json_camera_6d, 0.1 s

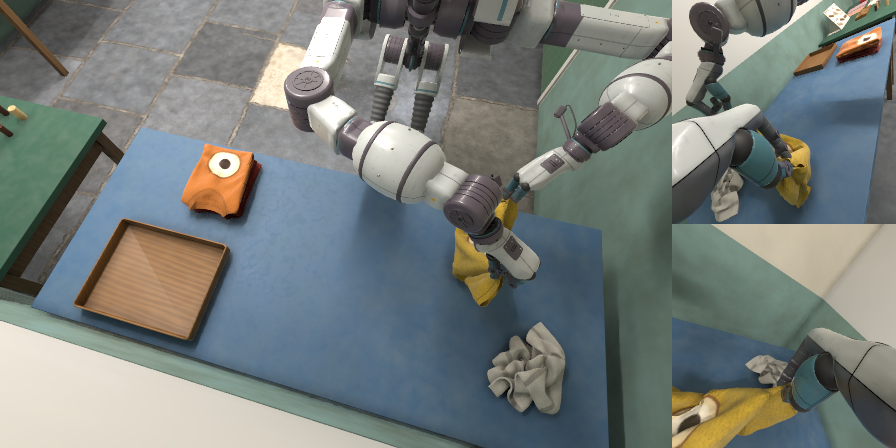R 384 115 789, 13 48 87, 73 54 -41, 0, tips 13 50 151, 25 62 154, 9 55 79. L 481 -79 929, -9 46 88, 82 -47 33, 0, tips 22 -48 152, 28 -67 154, 9 -56 79. Base. Camera 1053, -2 -40 -92
{"right": {"position": [0.384, 0.115, 0.789], "rotation": [0.666, -0.690, 0.282, 0.735, 0.542, -0.409], "gripper": 0.000, "thumb": [0.013, 0.050, 0.151], "index": [0.025, 0.062, 0.154], "middle": [0.009, 0.055, 0.079]}, "left": {"position": [0.481, -0.079, 0.929], "rotation": [-0.568, -0.752, 0.334, 0.819, -0.473, 0.325], "gripper": 0.000, "thumb": [0.022, -0.048, 0.152], "index": [0.028, -0.067, 0.154], "middle": [0.009, -0.056, 0.079]}, "base": [0.000, 0.000, 0.000]}

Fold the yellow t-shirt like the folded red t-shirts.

{"right": {"position": [0.354, 0.104, 0.777], "rotation": [0.679, -0.682, 0.272, 0.722, 0.551, -0.419], "gripper": 0.000, "thumb": [0.024, 0.070, 0.144], "index": [0.029, 0.042, 0.145], "middle": [0.009, 0.055, 0.079]}, "left": {"position": [0.477, -0.080, 0.906], "rotation": [-0.539, -0.769, 0.344, 0.837, -0.441, 0.324], "gripper": 0.000, "thumb": [0.024, -0.068, 0.144], "index": [0.029, -0.048, 0.145], "middle": [0.009, -0.056, 0.079]}, "base": [0.000, 0.000, 0.000]}
